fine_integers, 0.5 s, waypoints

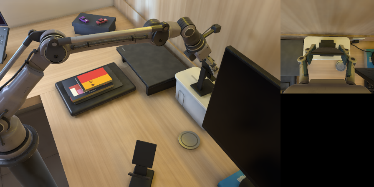R 745 -103 271, 58 0 -82, 0 -100 0, 72. Camera 174 -624 839, 33 62 -71, 89 -47 1
74493,-10323,27137,-29900,52,-9531,7203

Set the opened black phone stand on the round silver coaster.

74267,-10315,27549,-29904,46,-9539,10600
